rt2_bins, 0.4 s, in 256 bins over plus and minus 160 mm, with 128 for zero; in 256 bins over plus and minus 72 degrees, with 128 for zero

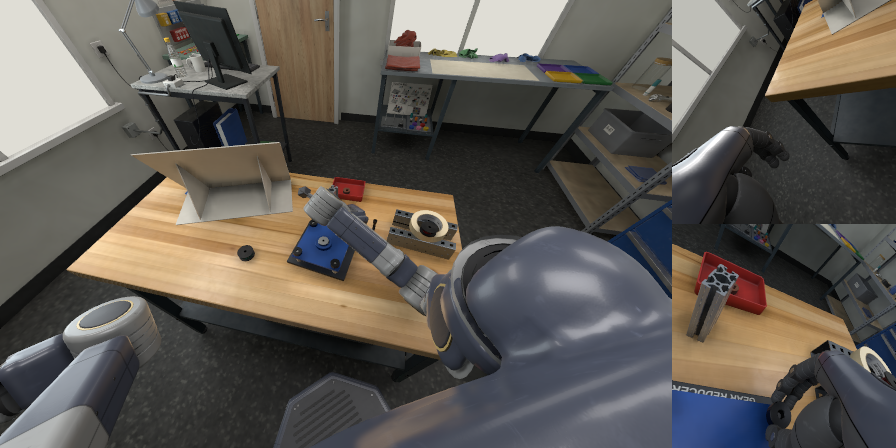R 477 -297 866, 0 0 -100, 30 -95 0, 20, tips 15 28 124, 24 63 125, 7 64 125, -10 43 56, -22 41 51. L 410 471 944, 0 0 -100, -100 -1 0, 73, tips 15 -3 125, 24 -91 126, 6 -91 126, -10 -40 66, -21 -39 60. Base. Head -30 50. Camera 100 -38 1438, 56 -32 -76, -50 -87 0

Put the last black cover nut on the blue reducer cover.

0 129 128 129 129 128 111 242 128 128 128 128 128 128 128 128 128 128 128 128 128 128 128 128 128 128 128 128 128 61 128 128 128 128 128 128 128 128 128 128 128 128 128 128 128 128 128 128 128 128
